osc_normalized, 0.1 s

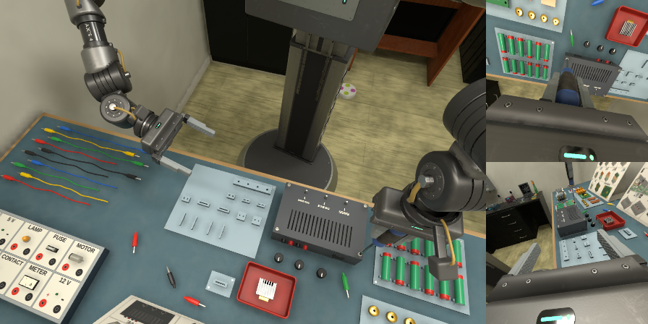R 512 -85 167, -11 96 -25, 99 12 0, 110. L 517 342 217, 0 0 -100, 19 -98 0, 29. Base. Camera 777 200 719, -45 -28 -85, -50 86 -2

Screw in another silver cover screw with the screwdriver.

[0.000, 0.000, 0.000, 0.000, 0.000, 0.000, -1.00, -0.003, -0.004, 0.000, -0.011, -0.003, -0.287, 1.00, 0.000, 0.000, 0.000]
